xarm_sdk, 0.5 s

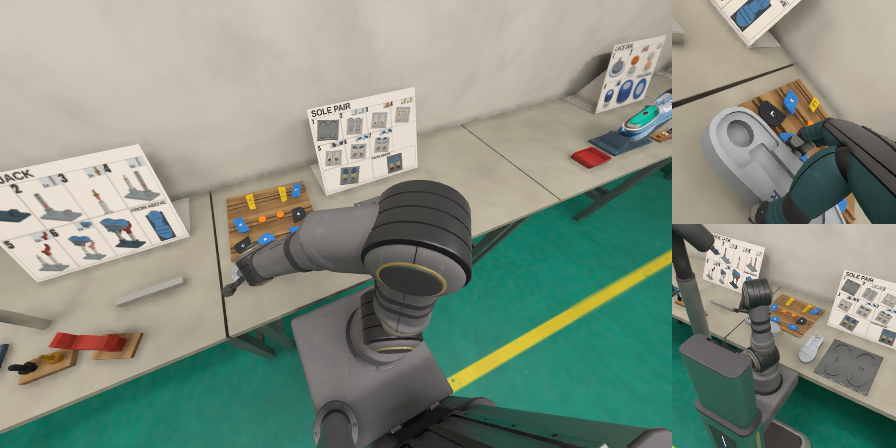R 335 217 67, 0 0 -100, 100 8 0, 57, tips 12 6 104, 17 75 105, 4 77 105. Base. Head -23 54. Camera 6 131 642, 54 -23 -81, -39 -92 0
arm.set_servo_cartesian([335.4, 216.8, 66.8, -179.9, -0.3, 94.6])
arm.set_gripper_position(605)
arm.move_thumb(12.4, 6.0, 104.5)
arm.move_index(17.3, 75.4, 105.2)
arm.move_middle(3.5, 76.5, 105.1)
base.move(0.0, 0.0, 0.0)
head.move(-22.8, 54.5)

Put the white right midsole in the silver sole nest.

arm.set_servo_cartesian([386.2, 132.7, 91.7, -180.1, 0.0, 113.0])
arm.set_gripper_position(447)
arm.move_thumb(13.5, 26.2, 102.3)
arm.move_index(16.9, 61.9, 105.1)
arm.move_middle(3.6, 69.3, 104.3)
base.move(0.0, 0.1, 0.0)
